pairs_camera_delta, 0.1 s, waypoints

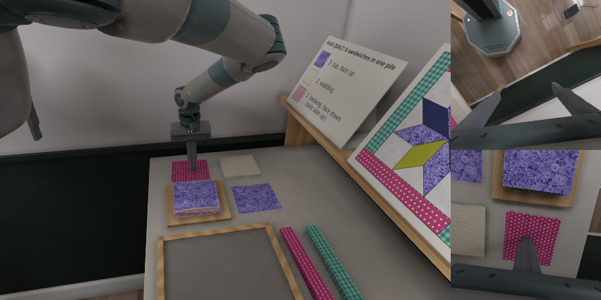R -114 58 1046, -1 86 51, -99 7 -13, 0. L -608 -48 863, -1 86 51, -99 -9 13, 128. Base. Camera 598, 1 -86 -51

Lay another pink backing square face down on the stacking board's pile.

R: position x=+0 y=-2 z=-1 rotation rx=-0.6 ry=+0.4 rz=+0.8 grip=+14 | L: position x=+0 y=+0 z=+0 rotation rx=+0.1 ry=+0.0 rz=+0.0 | base forward=+0 left=+0 turn_left=+0.0
